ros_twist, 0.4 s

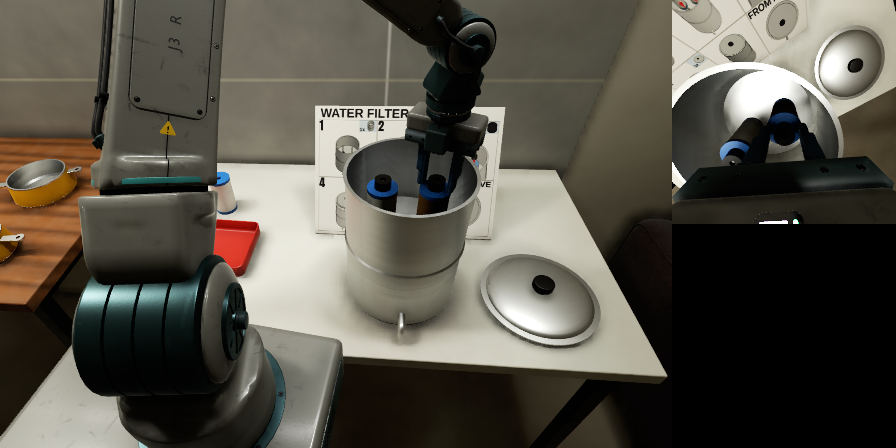R 465 -232 275, 0 0 -100, -32 -95 0, 41. Base. Camera -96 -194 679, 71 18 -68, 21 -98 -4

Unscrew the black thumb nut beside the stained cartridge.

twist: {linear: {x: -0.001, y: -0.001, z: 0.000}, angular: {x: -0.01, y: 0.00, z: -2.01}}
gripper: {position: 0.041}
cmd_vel: {linear: {x: 0.000, y: 0.000}, angular: {z: 0.000}}
